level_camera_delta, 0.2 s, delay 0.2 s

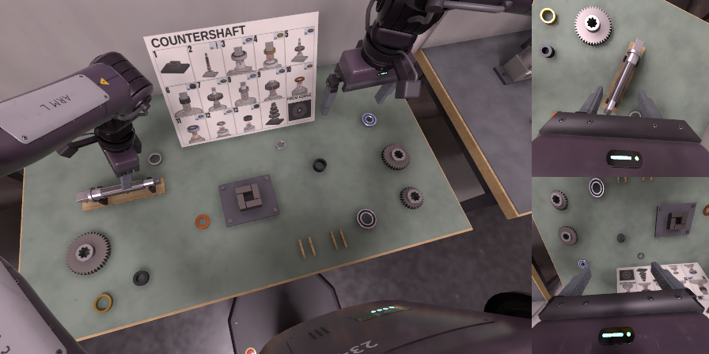R 194 433 324, 0 100 0, -97 0 -26, 110. L -320 604 230, -32 92 -23, -57 1 82, 63. Base. Camera 1577, 4 94 35, 100 -5 0

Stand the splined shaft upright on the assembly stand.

R500500500500500500500 L485530494496528509493 B500500500
